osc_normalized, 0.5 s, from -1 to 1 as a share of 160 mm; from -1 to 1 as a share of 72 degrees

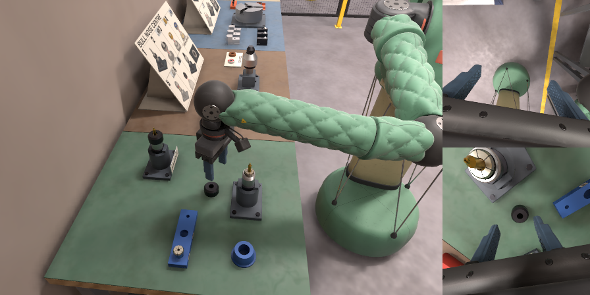R 758 -620 105, 0 0 -100, 99 -16 0, 56. L 636 77 279, 0 0 -100, 0 -100 0, 110. Camera 1250 -420 677, -68 -26 -69, -35 94 -1

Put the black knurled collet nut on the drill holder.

[0.020, -0.089, -0.281, 0.004, -0.002, 0.128, -0.02, 0.000, -0.004, 0.000, 0.000, 0.000, 0.000, -1.00]
